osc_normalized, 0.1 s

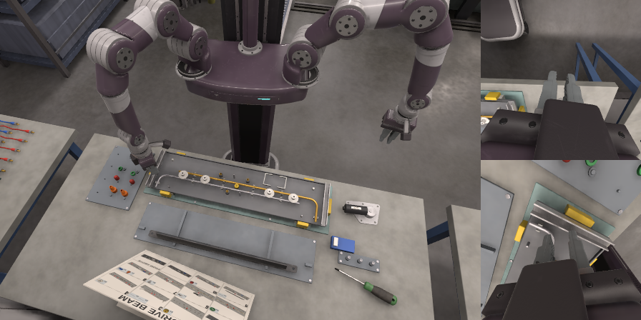R 348 -331 91, 0 1 -100, -85 -53 0, 26. L 165 533 162, 0 -1 -100, 27 96 -1, 16. Base. Camera 805 87 1015, -49 -8 -87, -12 99 -2

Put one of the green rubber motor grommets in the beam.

[-0.019, -0.142, -0.002, 0.002, 0.003, -0.061, 0.45, -0.001, -0.002, 0.001, 0.000, 0.000, 0.000, 0.68, 0.000, 0.000, 0.000]
